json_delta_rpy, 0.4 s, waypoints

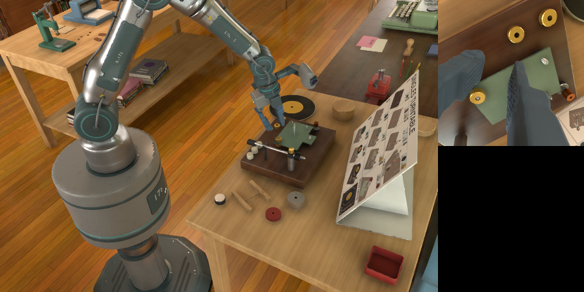R 537 244 94, 21 13 -97, 84 48 24, 31. Base. Camera 662 -810 876, -24 73 -63, 97 23 -10

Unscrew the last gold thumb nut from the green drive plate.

{"arm": {"position": {"x": 9.2, "y": -43.4, "z": 10.6}, "rotation": {"roll": -0.7, "pitch": -0.3, "yaw": -43.1}}, "base": {"forward": 0.0, "left": 0.1, "turn_left": 0.0}}
